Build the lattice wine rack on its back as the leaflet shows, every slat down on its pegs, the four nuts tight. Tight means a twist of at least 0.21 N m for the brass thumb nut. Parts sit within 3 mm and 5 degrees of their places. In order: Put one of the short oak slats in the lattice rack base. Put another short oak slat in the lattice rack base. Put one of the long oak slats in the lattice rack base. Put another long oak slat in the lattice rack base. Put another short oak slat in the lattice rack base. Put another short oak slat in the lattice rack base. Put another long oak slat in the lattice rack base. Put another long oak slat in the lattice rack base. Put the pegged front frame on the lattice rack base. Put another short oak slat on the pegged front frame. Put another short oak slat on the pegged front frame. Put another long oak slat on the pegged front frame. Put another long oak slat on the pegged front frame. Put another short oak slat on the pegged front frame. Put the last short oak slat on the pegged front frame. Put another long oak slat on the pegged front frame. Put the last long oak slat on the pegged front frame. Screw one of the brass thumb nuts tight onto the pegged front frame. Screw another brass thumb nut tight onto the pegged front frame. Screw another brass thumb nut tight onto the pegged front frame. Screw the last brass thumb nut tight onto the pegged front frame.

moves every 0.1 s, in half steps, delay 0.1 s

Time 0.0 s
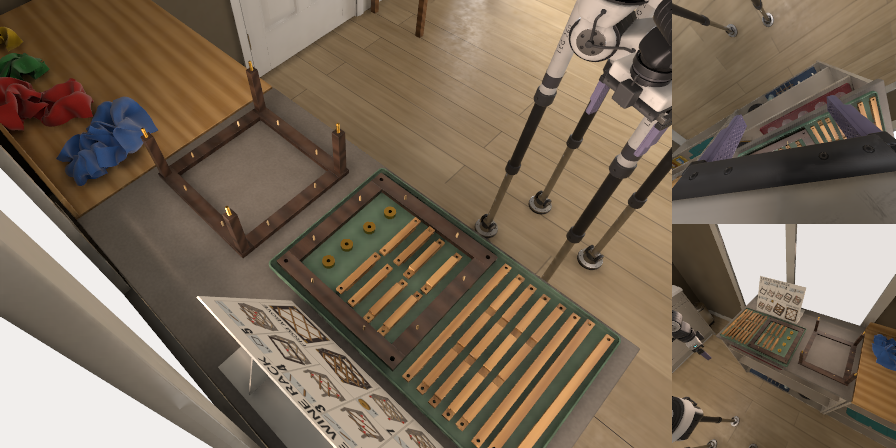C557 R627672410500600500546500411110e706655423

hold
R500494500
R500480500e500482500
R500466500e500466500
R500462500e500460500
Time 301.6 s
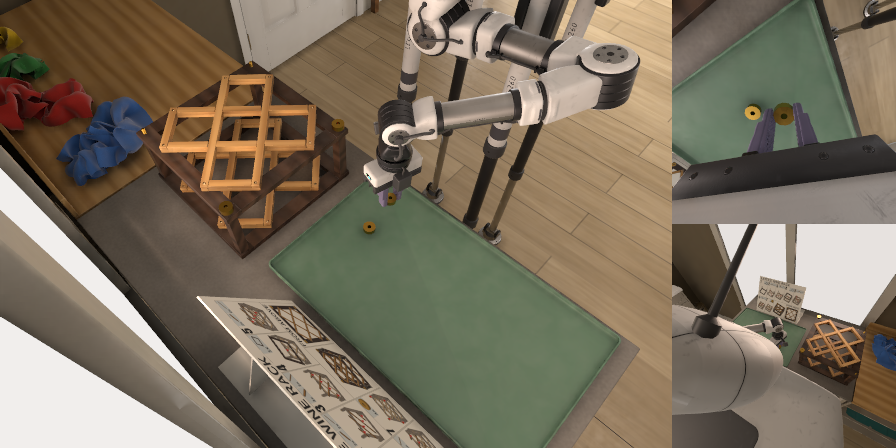C557 R526718407500600500587500550025e615647419

hold
hold
hold
hold
R501464499
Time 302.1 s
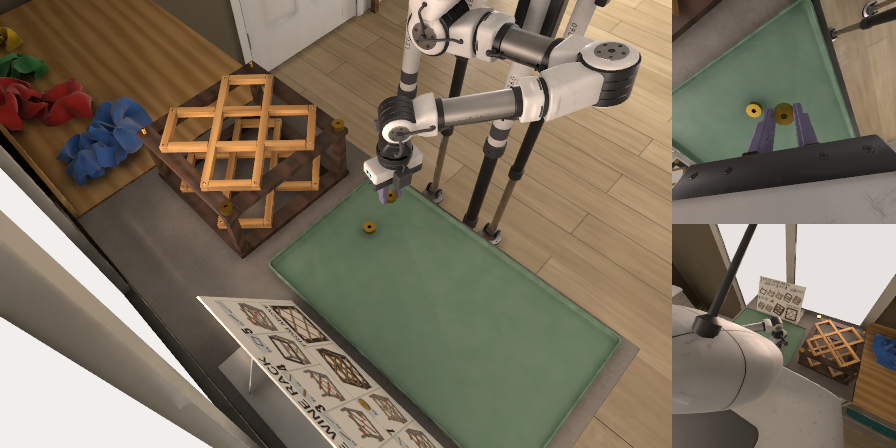C557 R526717407500600500587500550025e615646419

R501426499
R501406499
R494402503500498500500
R479408521500486500500
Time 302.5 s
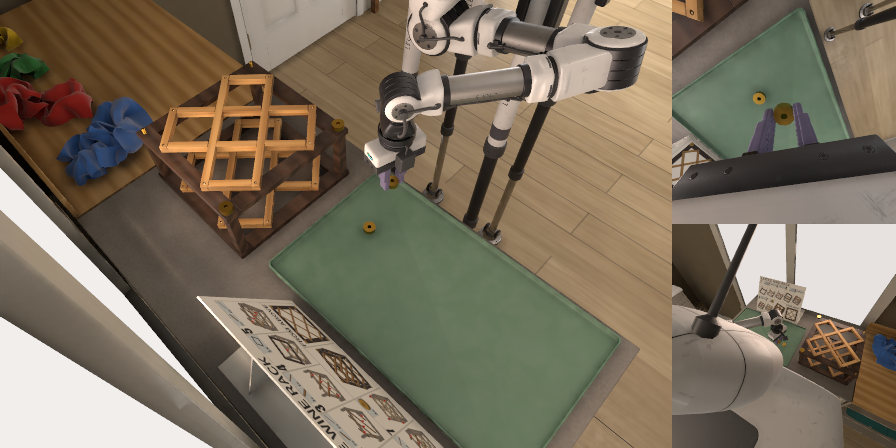C557 R526701406500600500587500550025e615640422

R461422541501470499500e466460486
R444442558501454499500e452470468
R434458567500442500500e438480457
R433468574500436500500e430482454
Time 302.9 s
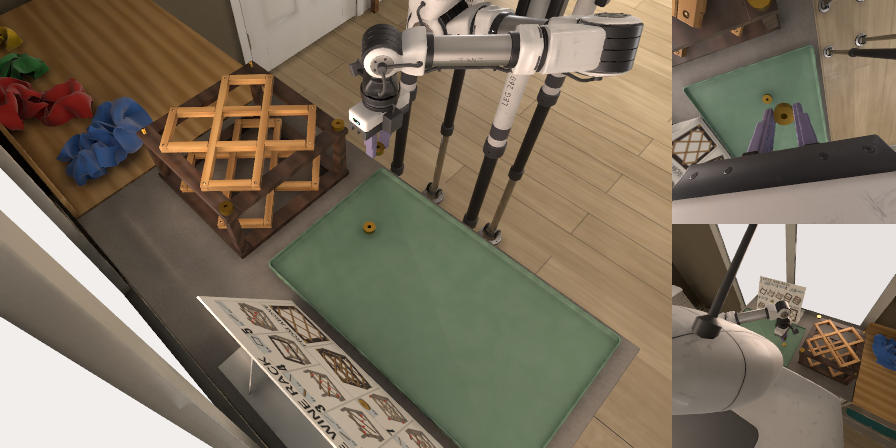C557 R517685416500600500570500571025e608631419

R433474577501434501500e420490450
R431480579501434501500e410498446
R430484580501434501500e397500447
R430488580500436500500e384498454
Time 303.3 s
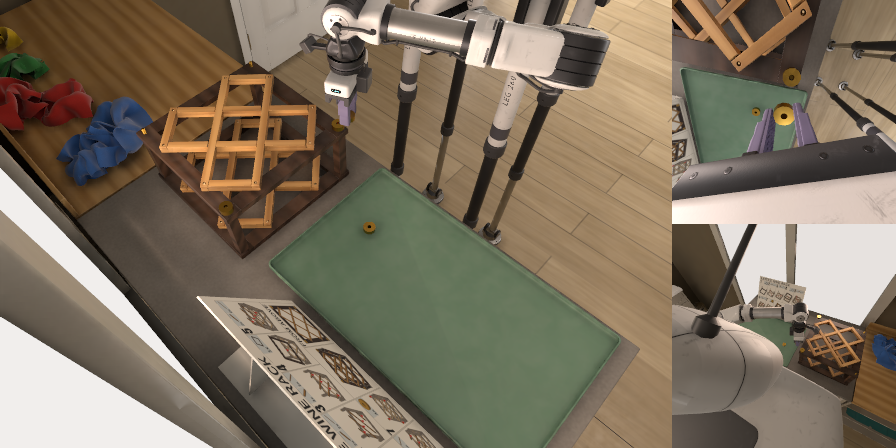C557 R502680433500600500528500596025e591628409

R427490580500436500500e374498461
R424492580501434501500e367500471
R423492579501434501500e364500482
R424494577500434500500e363506492
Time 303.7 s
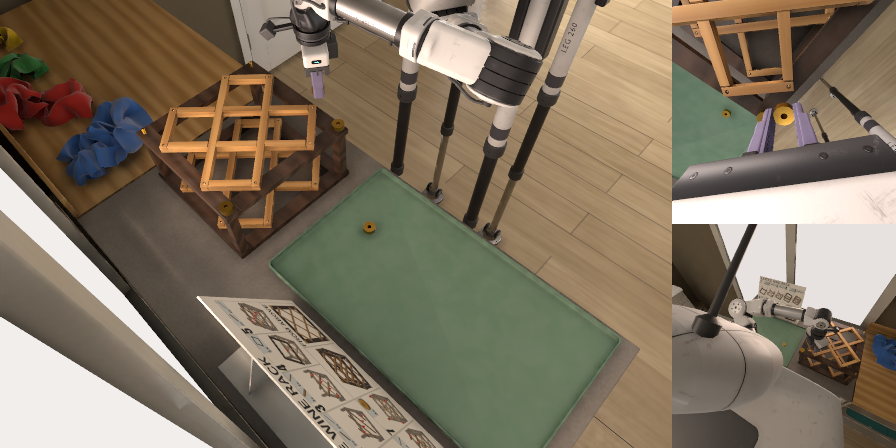C557 R486678451500600500480500598025e564627400

R426496576499434501500e366510503
R429498576500434503500e375506516
R430500577501434501500e382502526
R429502576501434501500e387502536
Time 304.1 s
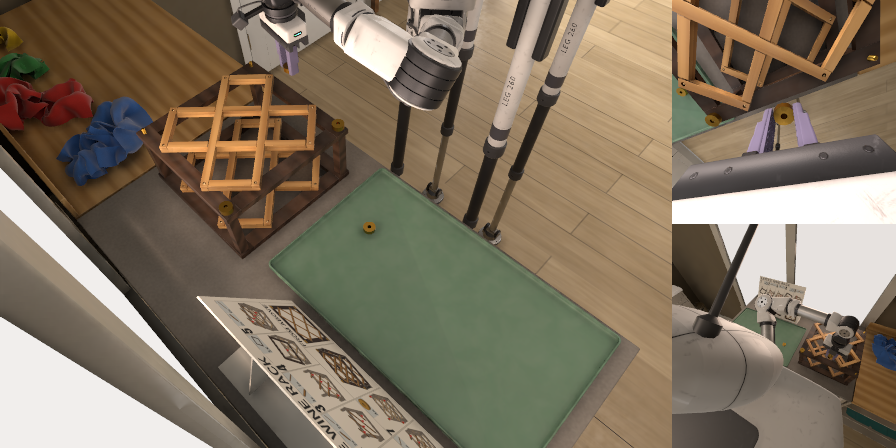C557 R470677468500600500436500577025e534628401

R429506576500434500500e392504542
R429512576499434501500e394514546
R430520574500436503500e406506553
R433528569501444501500e425492555
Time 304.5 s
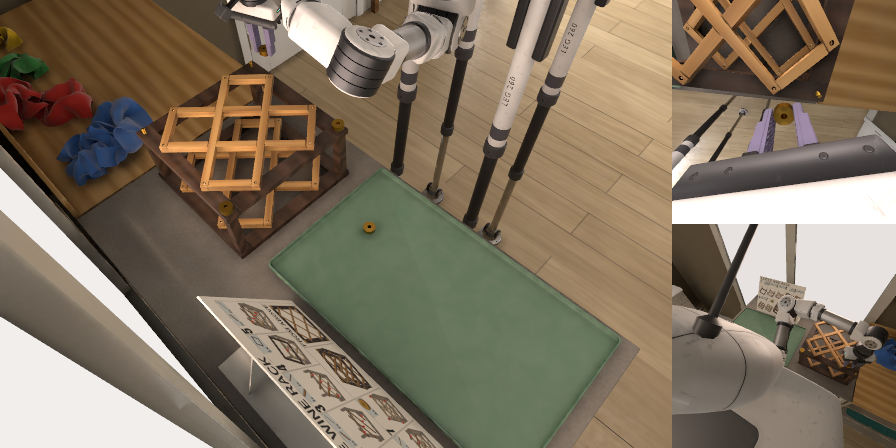C557 R454679485500600500407501537025e510629411

R442532560501454501500e432510548
R461538541501472501500e446536528
R480540520e469538511
R493524507e487518504
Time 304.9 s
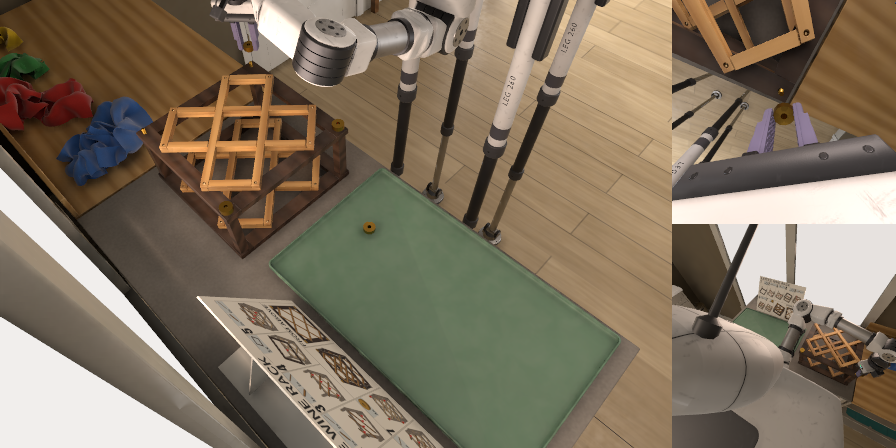C557 R444687496500600500400500510025e494632421

R499506501e497504500
R501500499
hold
R500502497
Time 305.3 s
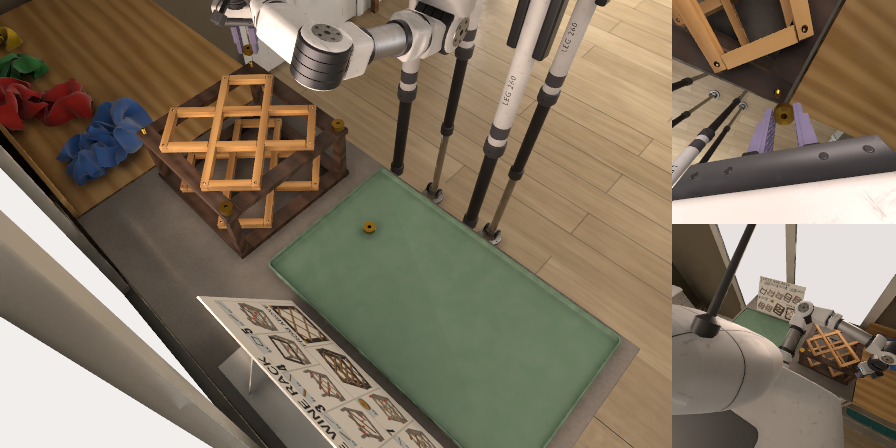C557 R444689497500600500400500510025e493634421

R502506482
R505512468
R503508475
hold
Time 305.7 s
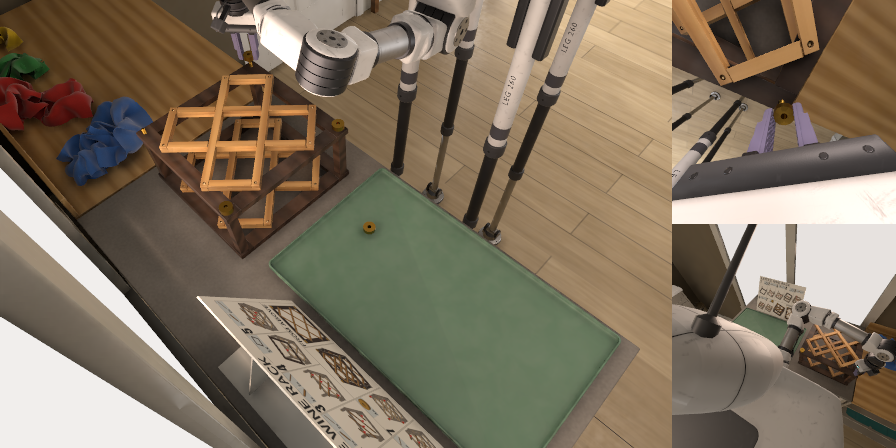C557 R444690492500600501400500510025e495635418

hold
hold
hold
hold
R500506500
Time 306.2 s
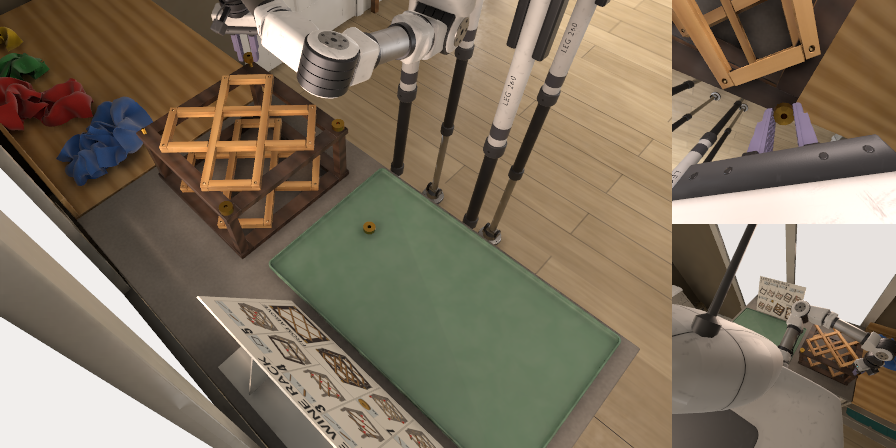C557 R444690492500600500400500510025e496636418

R500510500
R503514500
R503514500500508500500
R501508499500550500500
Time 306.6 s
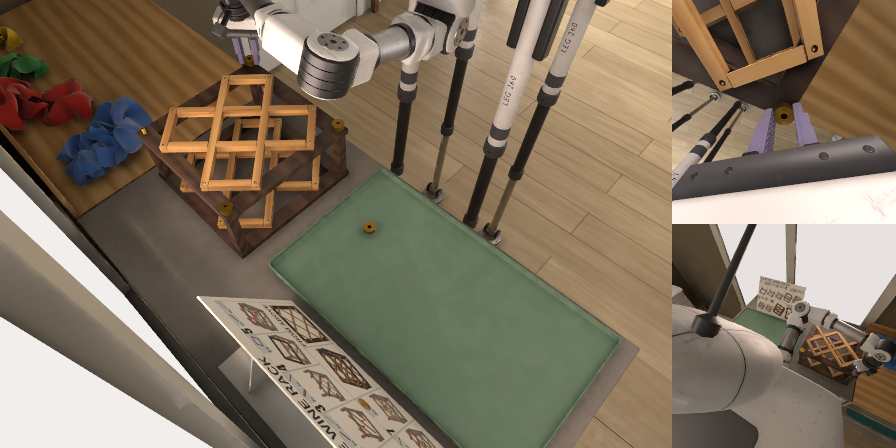C557 R444693492500600500401500510025e496636417

R503508500500594500500e492532497
R503508500500614500500e489540497
R503508500500620500500e489542497
R503508500500622500500
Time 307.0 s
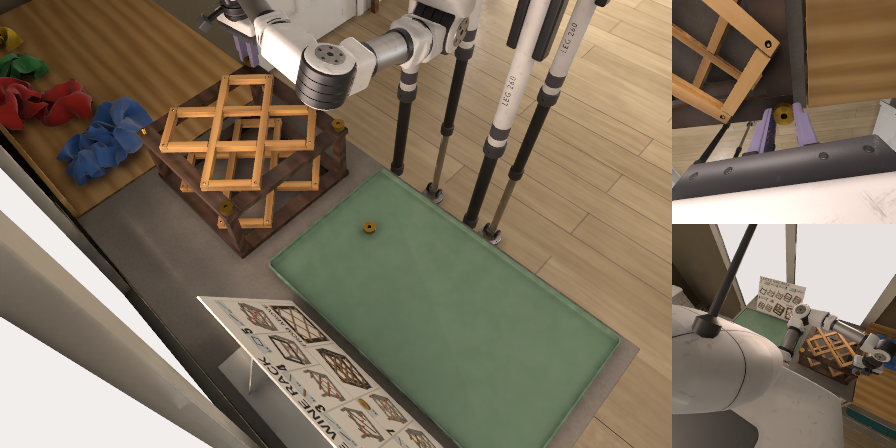C557 R444693492500600500429500571025e494641417

R503508500500620500500
R503508500500620500500
R503508500499620499500
R504508499499622499500e501500499
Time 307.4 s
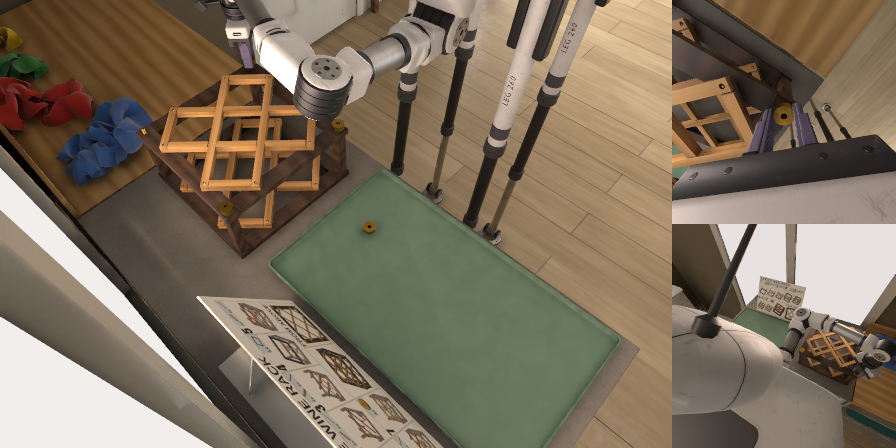C557 R444693492500600500512500599025e493648417

R504508499499622499500e501500499
R504508499499620499500e499510499
R503508497499620499500e501492501
R501508499499620499500e501498499
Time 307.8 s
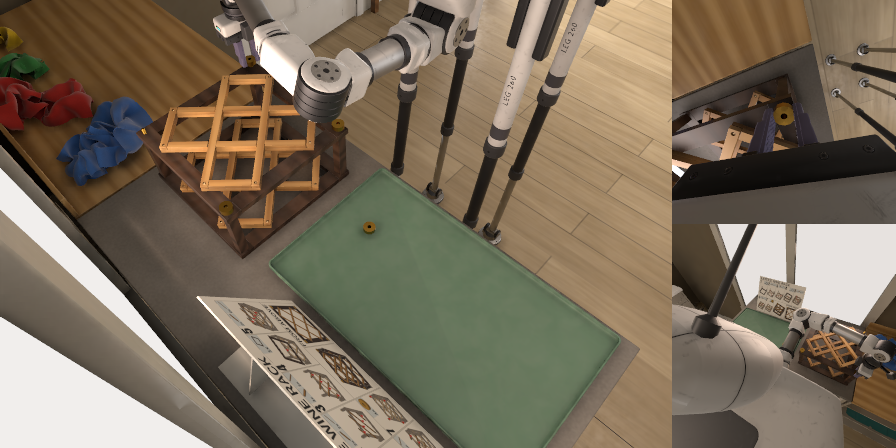C557 R444693492500600500585500553025e492649417

R501508499499620499500e496514501
R501508499499620499500e500500500
R501508499499620499500e501492501
R501508499499620499500
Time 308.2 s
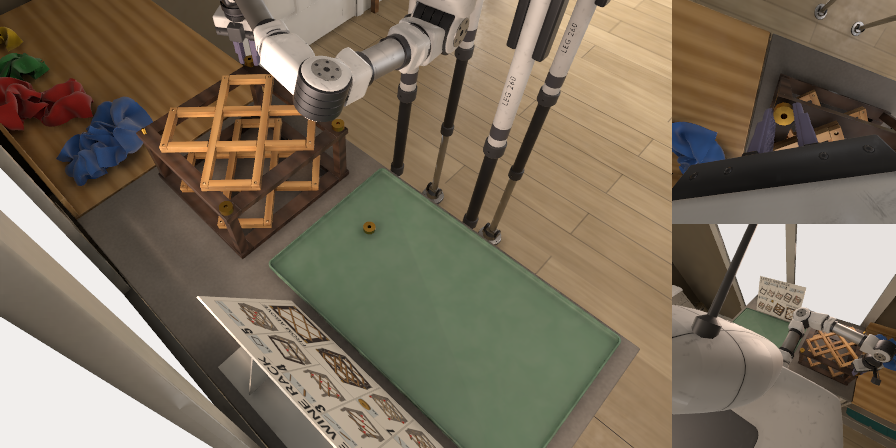C557 R444693492500600500594500467025e493648417

R501508499499622499500e496512501
R501508499499622499500e501494499
R501508499500620500500e501500499
R501508499500620500500
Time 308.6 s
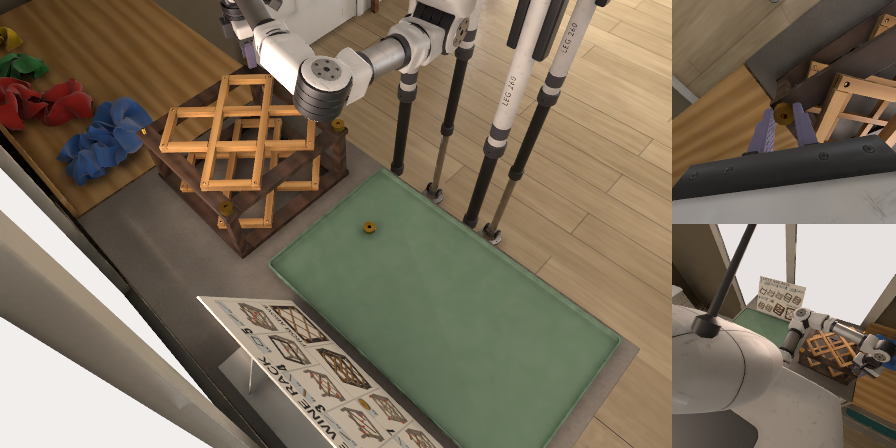C557 R444693492500600500532500405025e492648417

R501508499499620499500e500498500
R503508500500620500500e503492500
R503508500500612500500
R503508500499572499500
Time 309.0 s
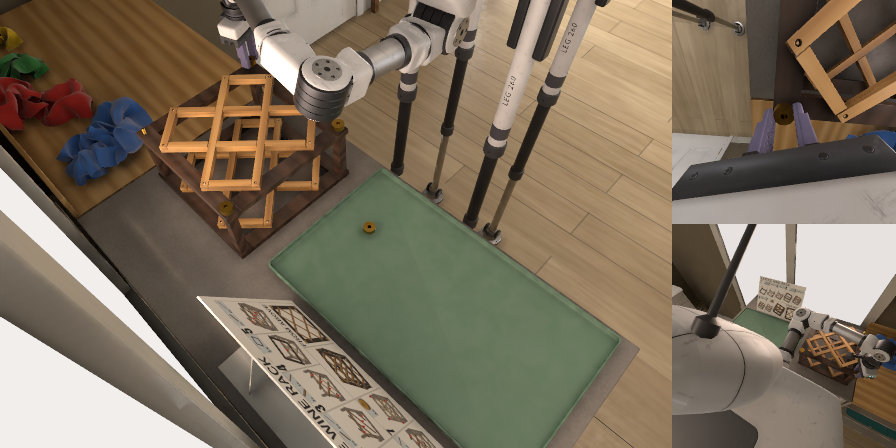C557 R444693492500600500447500415025e493648416

hold
hold
hold
R503508500500502500515
R503508500500502500510
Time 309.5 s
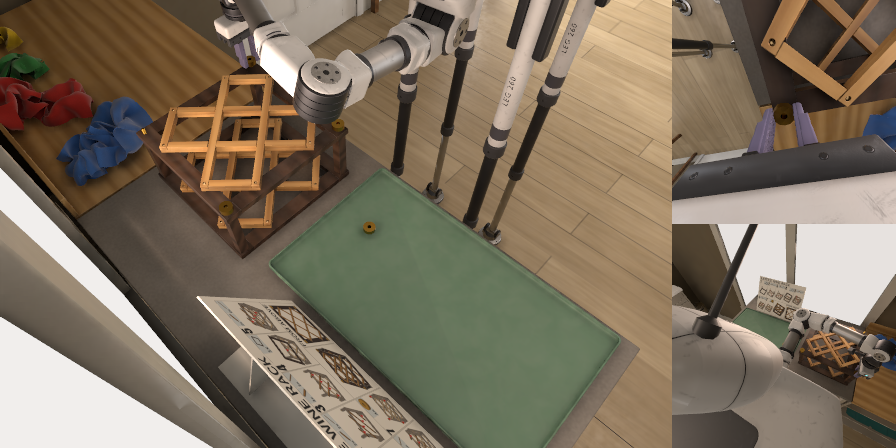C557 R444693492500600500431500428025e492650417

R503508500499500499500
hold
hold
hold
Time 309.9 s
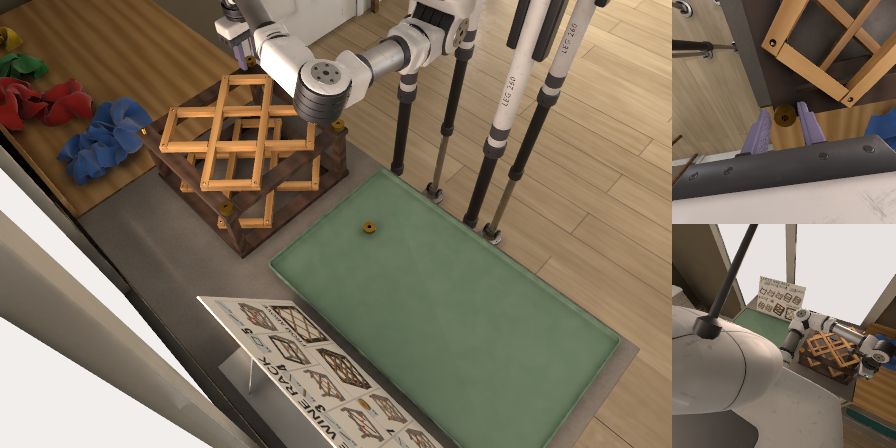C557 R445694492500600500430500428039e492650417

R500500500500474500500
R499500499500426500500
R499500499500392500500
R500500500500382500500
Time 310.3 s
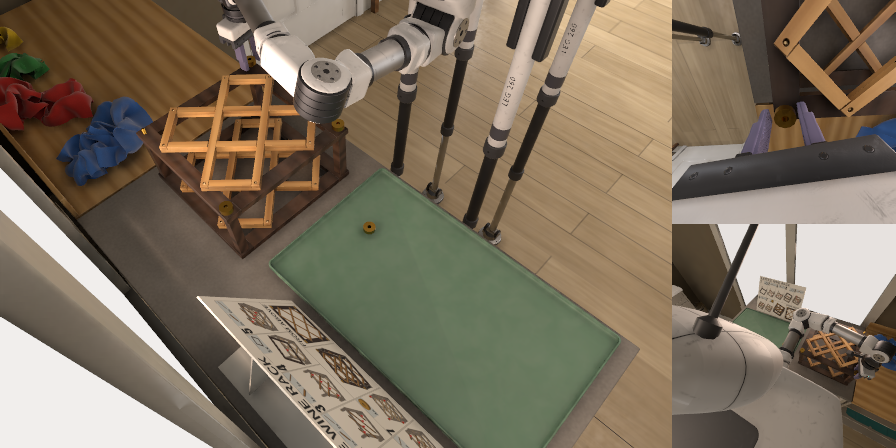C557 R445694492500600500451500413035e493648416

R500500500500382500500
R500500500500382500500
R500500500500380500500
R500500500500380500500
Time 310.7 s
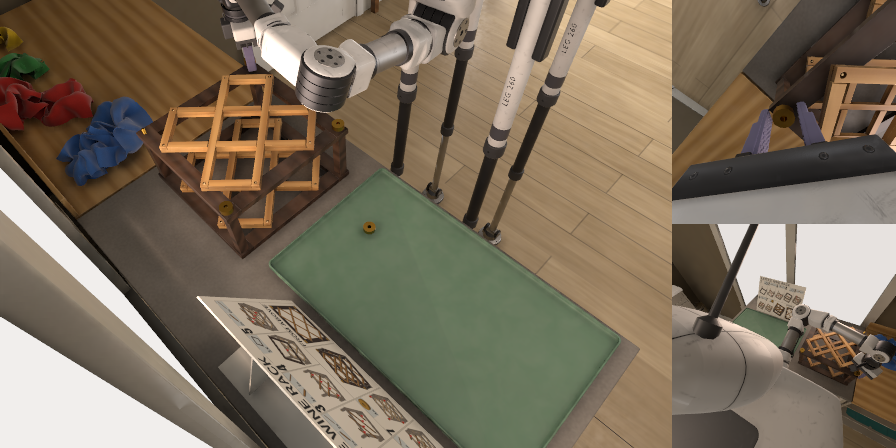C557 R445694492500600500537500407035e494642417

R499500501500382500500
R499500501500382500500
R500500500500380500500e504486501
R501500499500380500500e501498499
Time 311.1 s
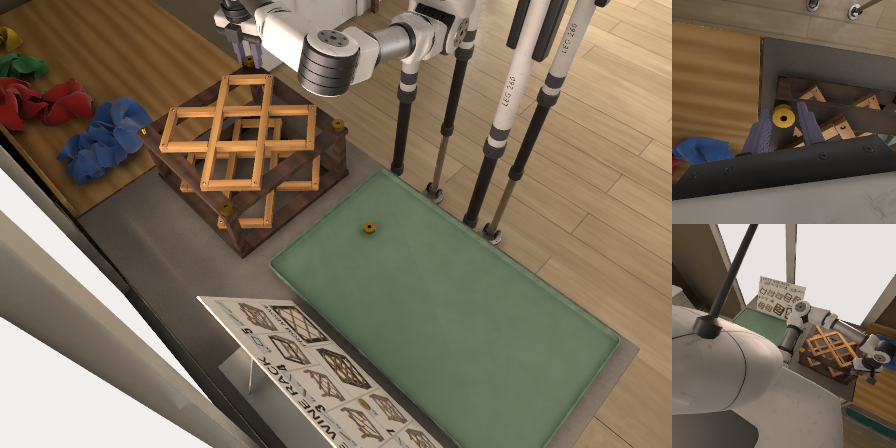C557 R444694492501600500596499471035e496634418

R500500500499382501500e500504497
R501500501499382501500e499504499
R501500501500382500500
R500500500500382500500e501500499
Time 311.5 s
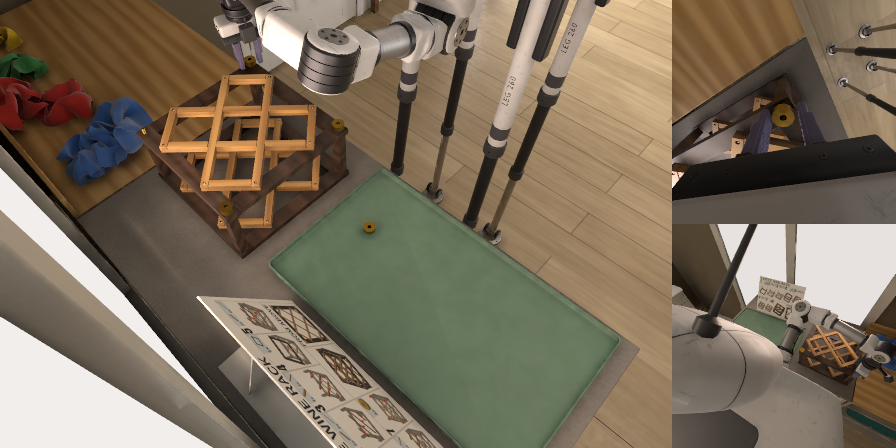C557 R445694492500600499582500557035e496634418

R500500500500380500500e501502499
R500502500501380501500e501502499
R500500500499382501500e501500499
R500500500500382500500e500500500
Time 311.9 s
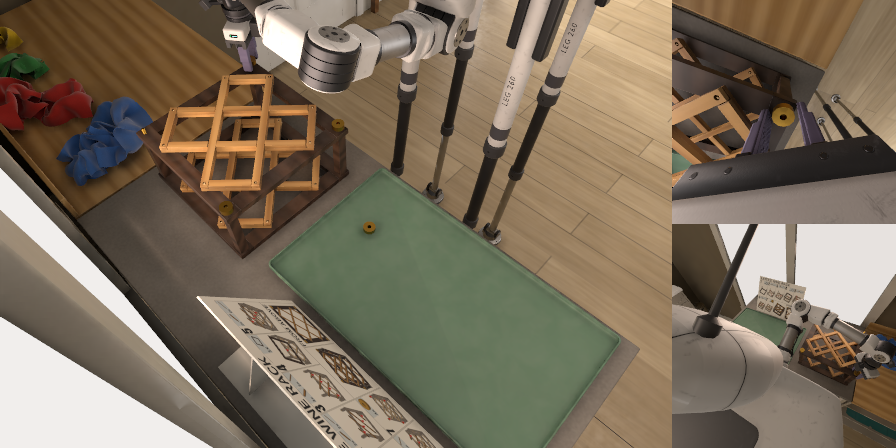C557 R445694492500600500507500600035e497634418

R500500500500380500500e499504499
R500500500500380500500e501494501
R500500500500382500500e500506497
R500500500500382500500
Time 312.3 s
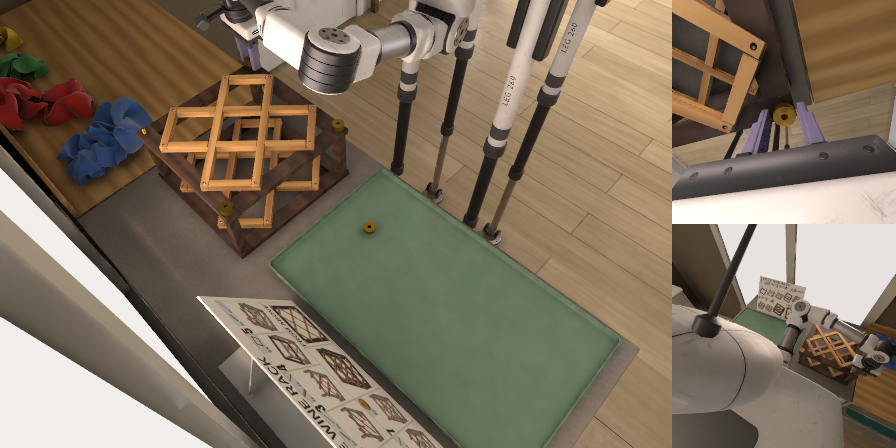C557 R445694492500600500426500568035e497633418

R500500500500408500465e504484504
R500500500500456500500
R500500500500488500500
hold
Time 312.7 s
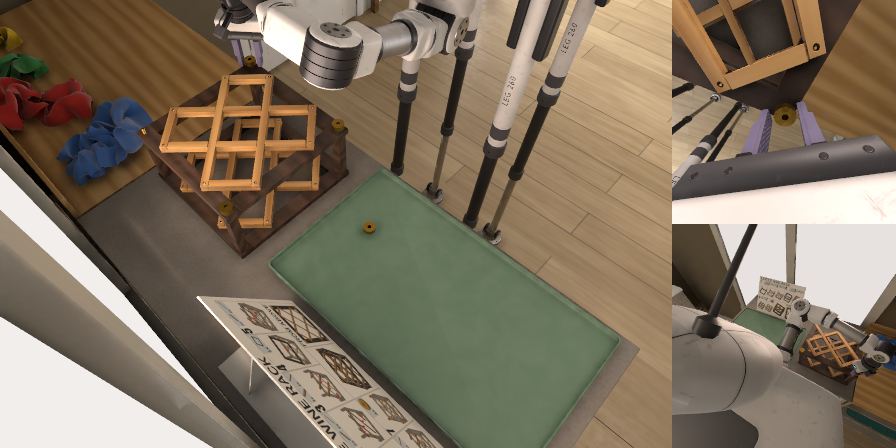C557 R445694492500600500401500510035e497632418

hold
hold
R501502499500528500500
R501504499499576499500
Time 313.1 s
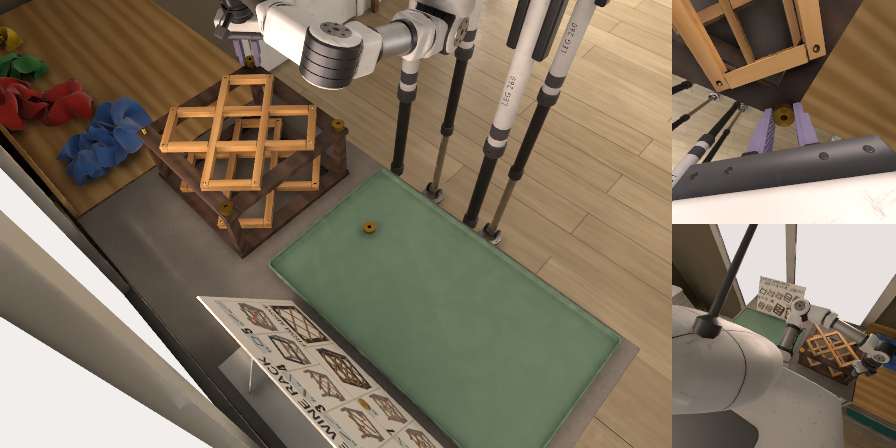C557 R444694492500600500400500509026e497632418

R501504499499608499500
R501504499500618500500
R501504499500620500500e490542493
R501504499500620500500
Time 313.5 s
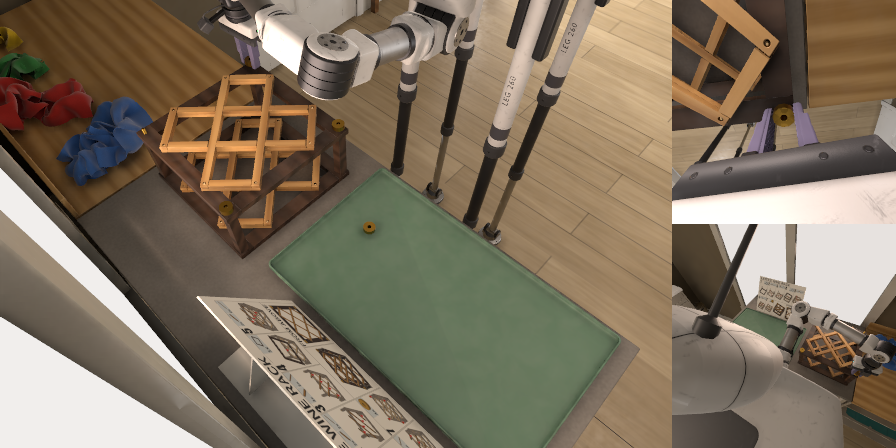C557 R444694492500600500430500571026e496637417

R501504499500620500500
R501504499499620499500
R501504499499620499500
R501504499500620500500e490534501
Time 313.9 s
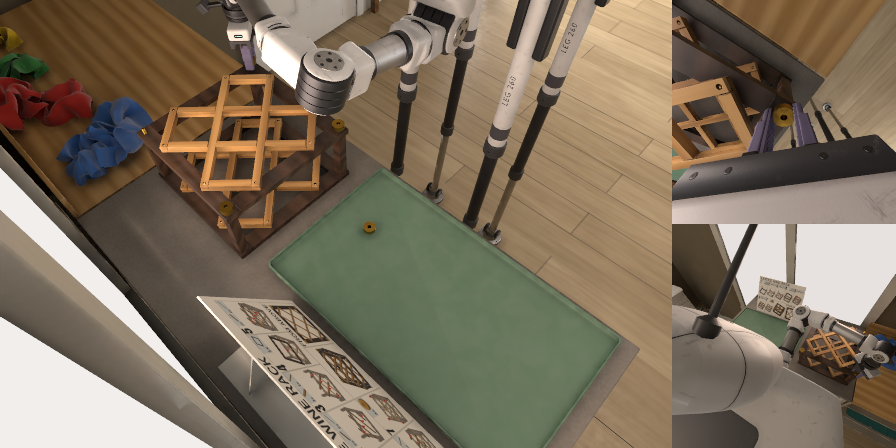C557 R445694492500600500512500599025e494645416

R501504499500620500500
R501504499499622499500e499500501
R500504500499622499500
R500504500500620500500
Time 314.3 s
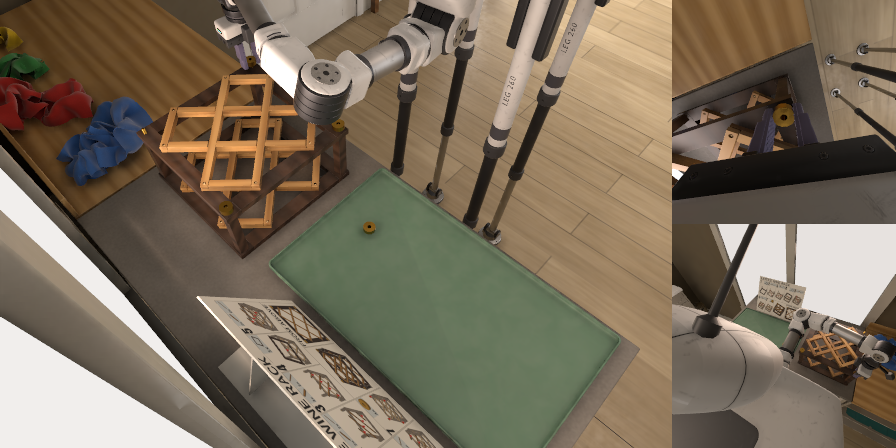C557 R445694492500600500585500553025e493649416

R500504500500620500500e500500500
R501504499499620499500e503486500
R501504499500620500500
R501504499500620500500
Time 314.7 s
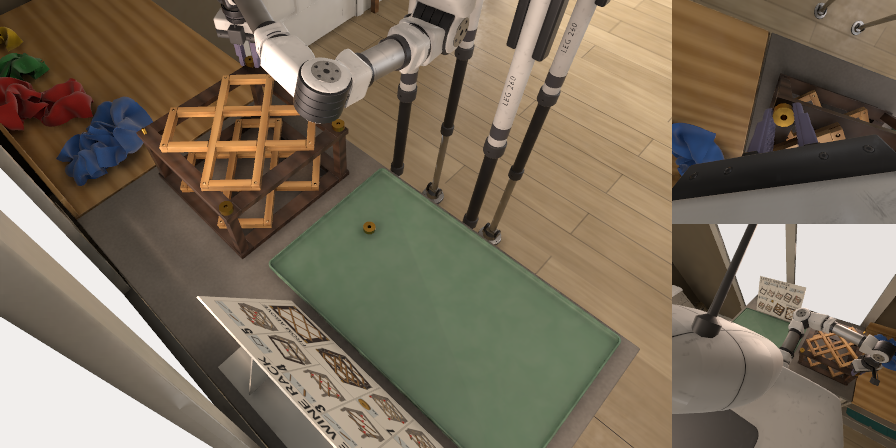C557 R444694492500600500594500467025e493649416

R500504500499620499500e500488503
R501504501499622499500
R503504500500620500500
R503504500500620500500e500510497
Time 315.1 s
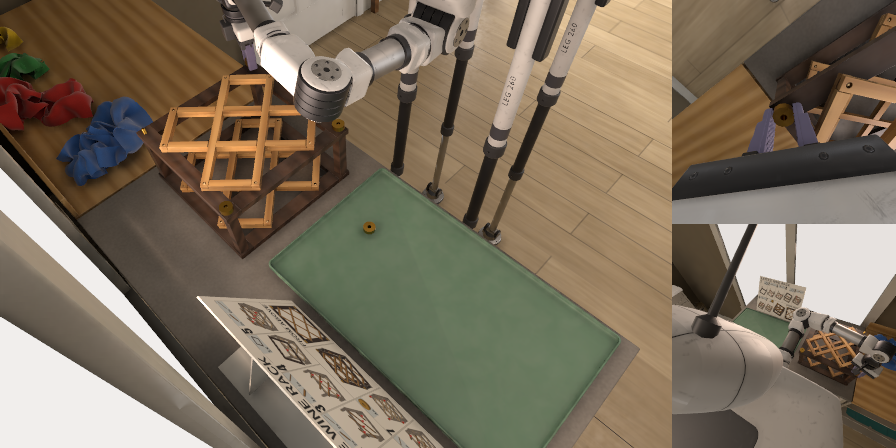C557 R444694492500600500532500405025e492649416

R503502500500620500500e504488499
R503502500500620500500
R503502500499594499514
R501502499500546500510
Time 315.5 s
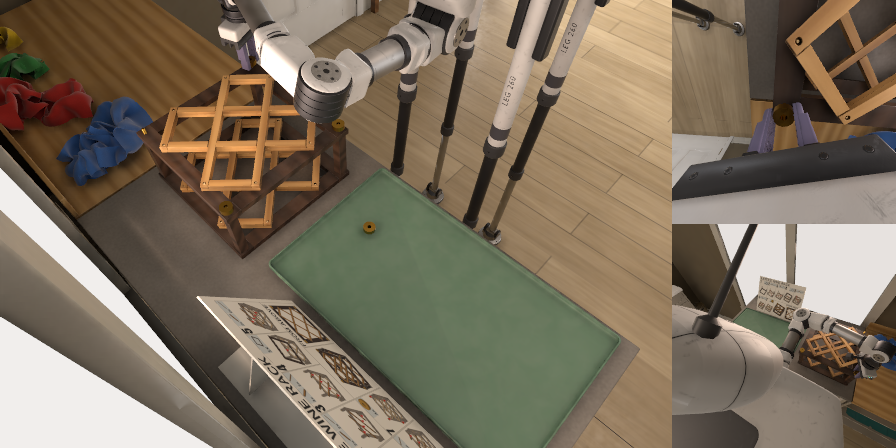C557 R444694492500600500446500416025e492650416

R501502499500512500500
hold
hold
hold
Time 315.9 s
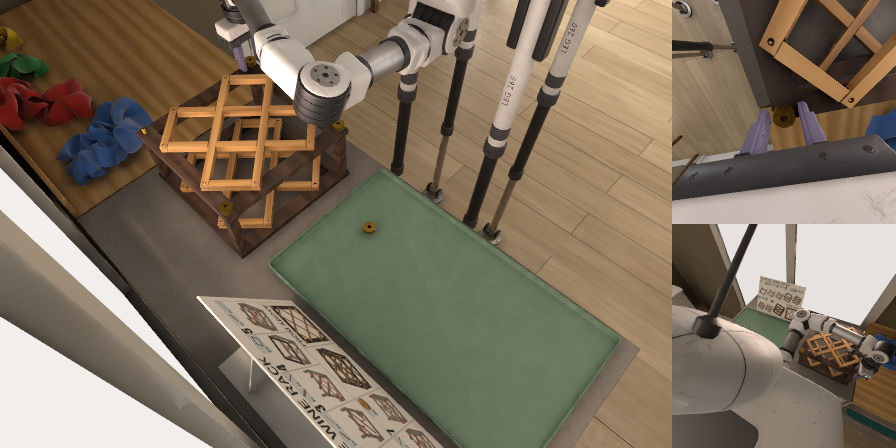C557 R445695492500600500430500428039e492651416

hold
hold
R500500500500450500500
R500500500500400500500
R500500500500382500500
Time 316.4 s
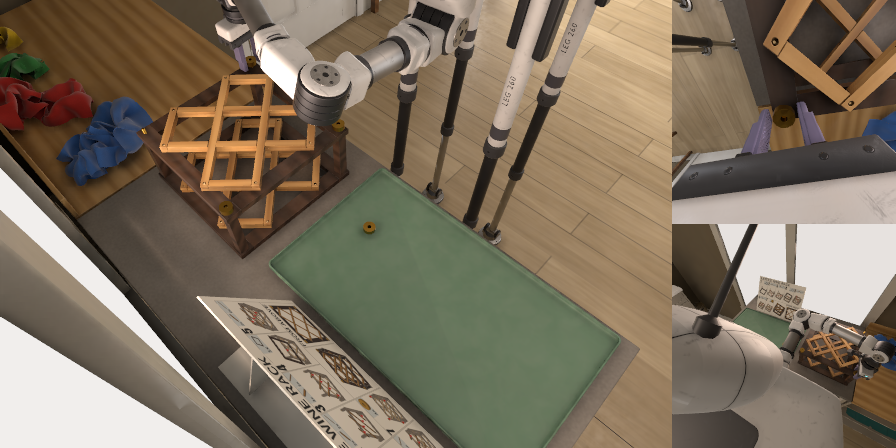C557 R444695492500600500441500419035e492650416

R500500500500382500500
R500500500500382500500
R500500500500380500500
R499498499500380500500
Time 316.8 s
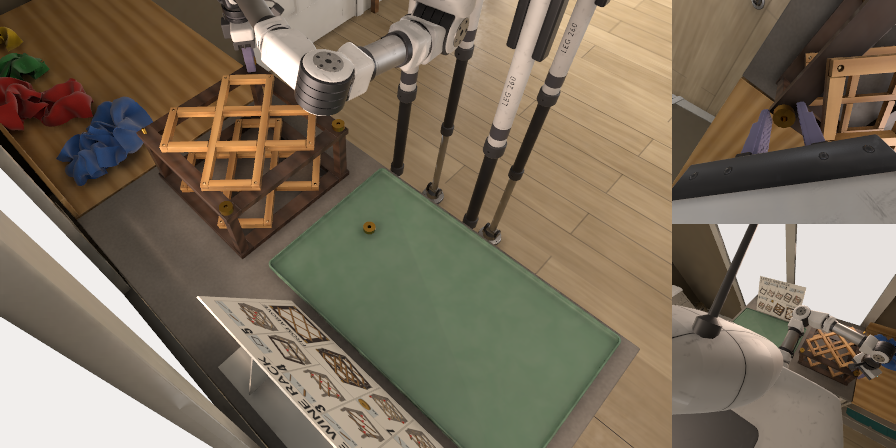C557 R445695492500600500526500403035e494644417

R499498499500382500500
R500500500500382500500
R501500501500380500500
R500500500500380500500e504488501
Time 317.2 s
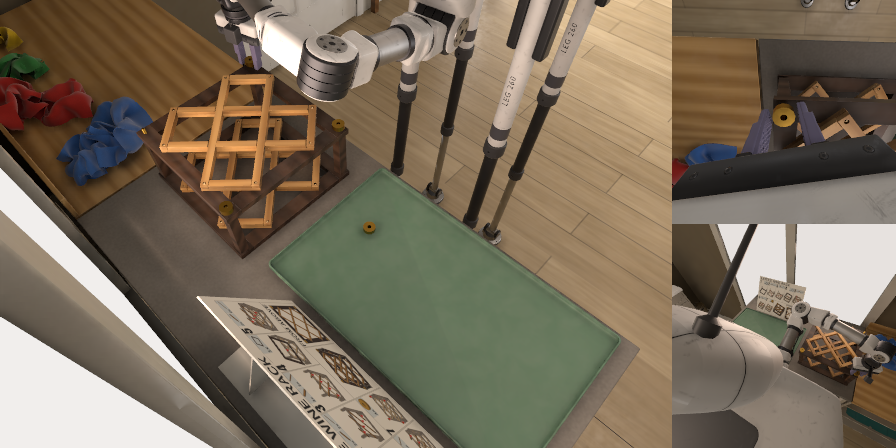C557 R444694492500600500592499460035e496636418

R500500500500382500500e503494500
R500500500500382500500e501494501
R500498500499382501500e500504497
R500498500499382501500
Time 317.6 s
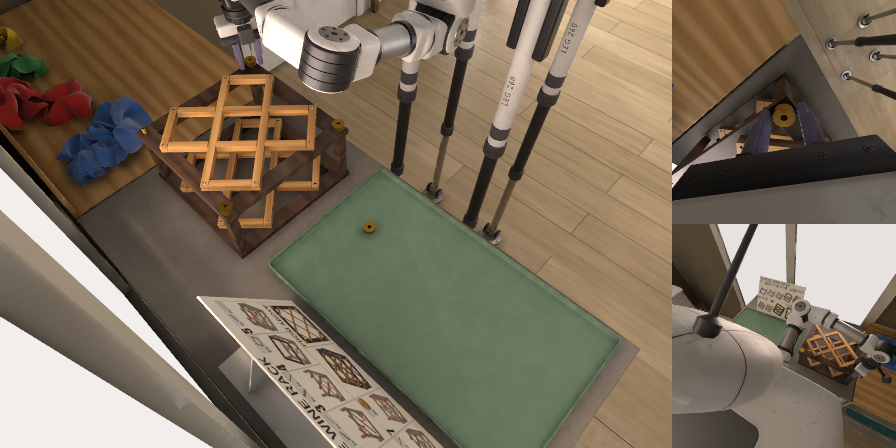C557 R445694492501600500588499547035e496633418

R500500500500380500500e501500499
R500500500500380500500e501500499
R500500500500382500500e499510496
R500500500499382501500e501500499
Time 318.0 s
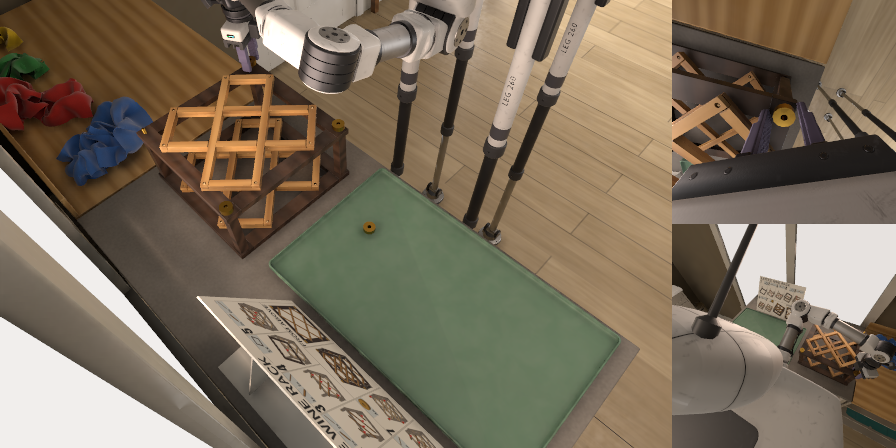C557 R445694492501600500518500598035e497633418

R500500500499382501500e500502500
R500500500500380500500e500502500
R500500500500380500500e500498500
R500500500500382500500e499502499
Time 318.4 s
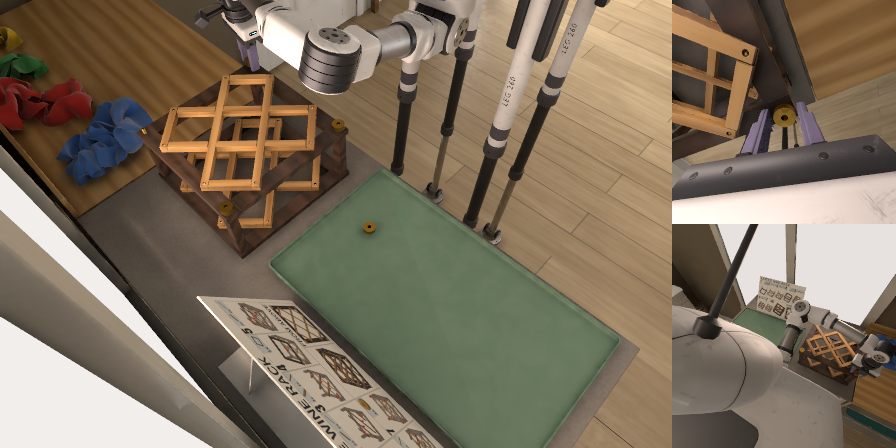C557 R444694492500600500434500576035e497634418

R500500500500390500465
R500500500500430500500e503490503
hold
R500500500500496500500
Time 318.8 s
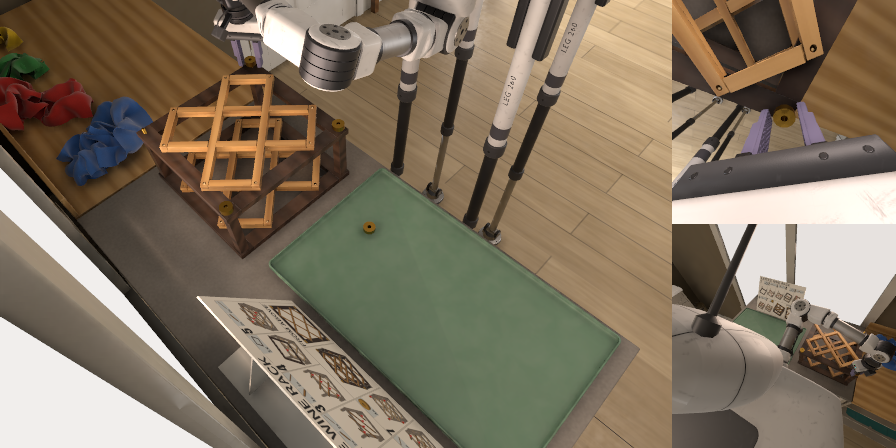C557 R444694492500600500401500511035e497633418

hold
hold
R500500500500510500500
R500502500500550500500
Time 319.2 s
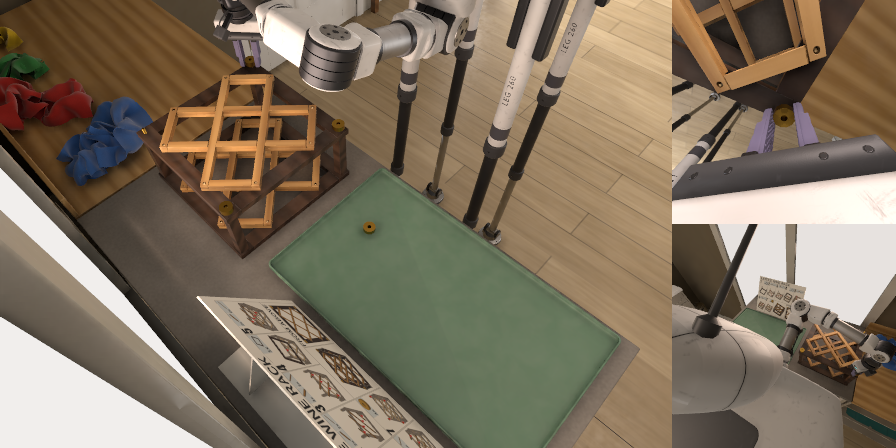C557 R444694492500600500400500509026e497633418

R500502500500594500500
R500504500500616500500
R501504501500620500500
R501502501500618500500e489538497
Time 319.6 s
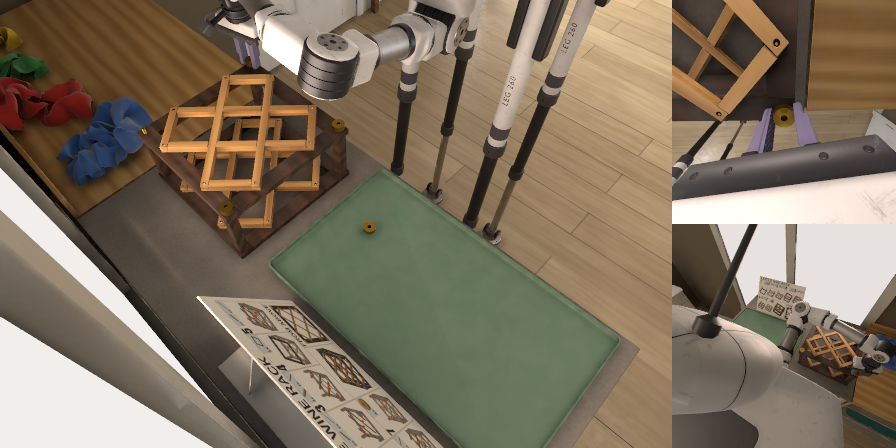C557 R444694492500600500423500563026e495637417

R503502500500620500500
R501502499500620500500
R501502499499620499500
R500502500499618499500
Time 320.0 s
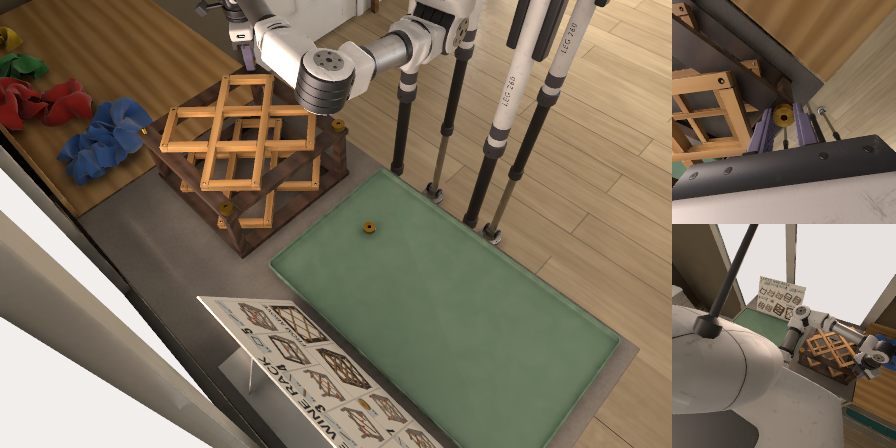C557 R445694492500600500501500600025e494645416

R500502500500618500500e492534500
R499502499500620500500e499510499
R499502499499620499500e501494499
R499502499500618500500
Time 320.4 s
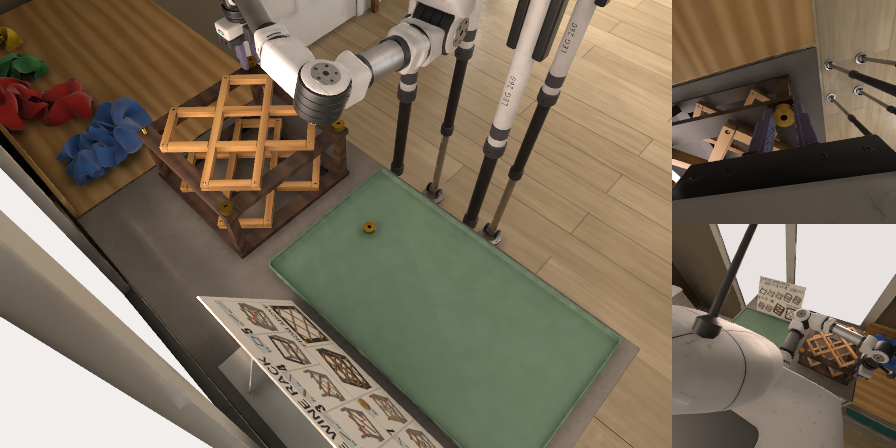C557 R445694492500600500579500561025e492649416

R500502497500618500500e499506501
R501502499499618499500e503488500
R500502500499620499500
R500502500500620500500
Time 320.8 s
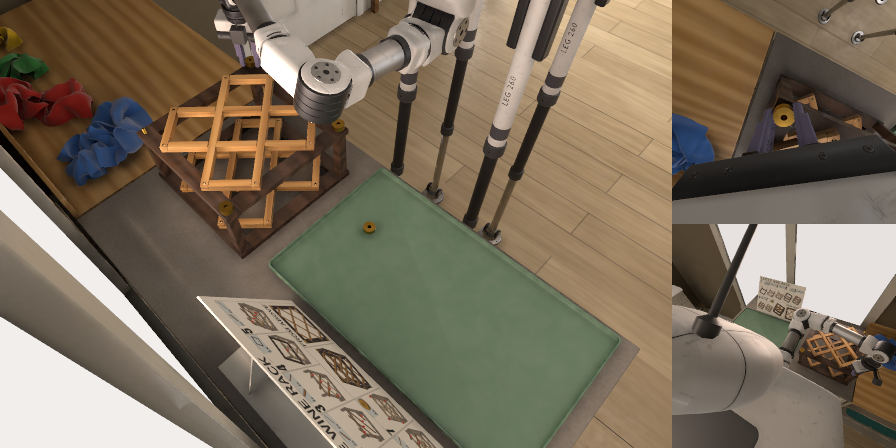C557 R445694492500600500597500477025e493649416

R500502500500618500500e500500500
R500502500499618499500e503484500
R500502500500620500500
R500502500500620500500
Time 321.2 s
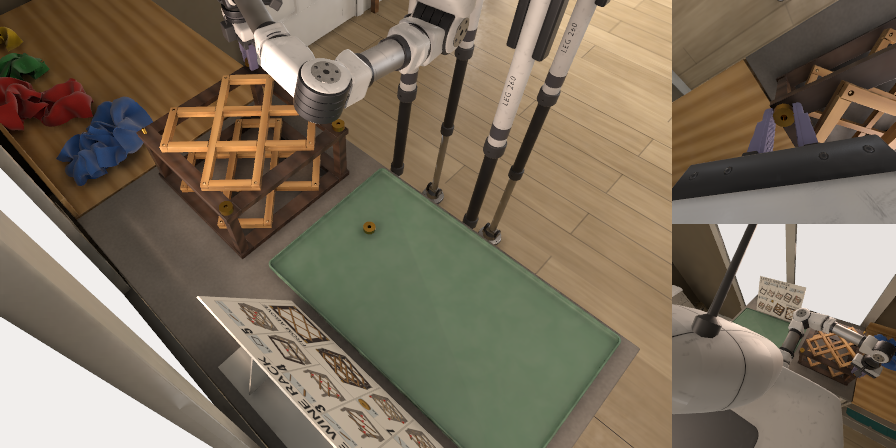C557 R444694492500600500543500410025e493649416

R500502500500620500500e503490500
R500502500500620500500
R499502499500610500515
R499502499500568500510
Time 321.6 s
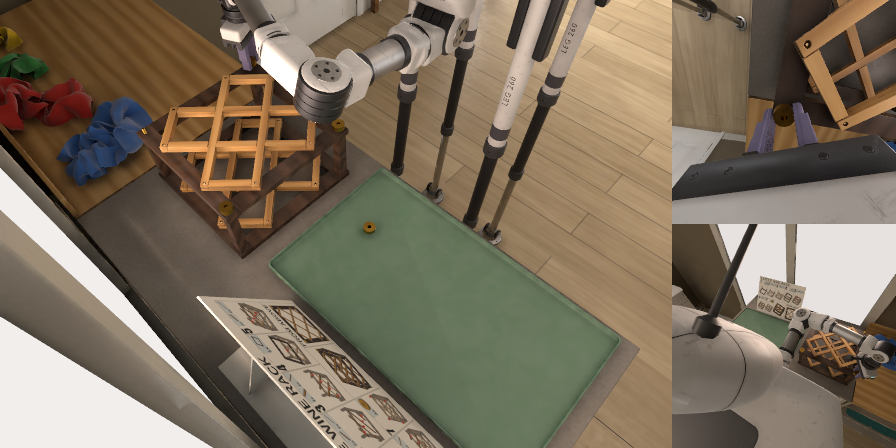C557 R444694492500600500455500411025e493649416

R499502499500524500500
hold
R500500500
hold
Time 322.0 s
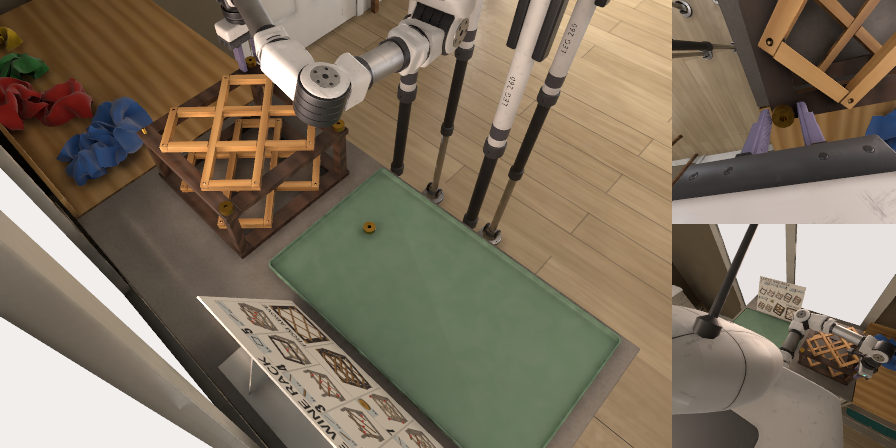C557 R444695492500600500430500428035e492651416

hold
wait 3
R500500500500450500500
R500500500499400501500
R501500501500384500500
